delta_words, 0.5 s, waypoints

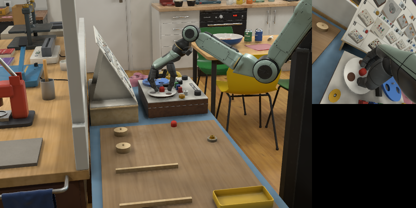R 19 545 1727, 0 100 0, -100 0 7, 36, tips 19 29 149, 31 84 149, 8 84 150, -14 48 79. Base. Camera 656, -1 34 94, 100 2 0

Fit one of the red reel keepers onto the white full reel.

R left 1 up 5 away 1 close 18t500510500i500491500m500489500r500500500 B500500500
